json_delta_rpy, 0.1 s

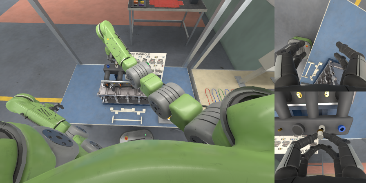R 671 75 370, 16 -4 -99, 18 98 -1, 9, tips 18 -12 146, 18 13 146, -18 6 145, -18 -4 145. L 335 518 236, 0 -1 -100, 98 18 0, 84, tips 18 50 146, 18 -50 147, -18 -50 147, -18 50 147. Base. Camera 97 -5 934, 44 -7 -89, -14 -99 0

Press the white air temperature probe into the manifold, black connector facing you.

{"right": {"position": {"x": 0.4, "y": 1.1, "z": 0.2}, "grip": 0.00}, "left": {"grip": 0.67}}
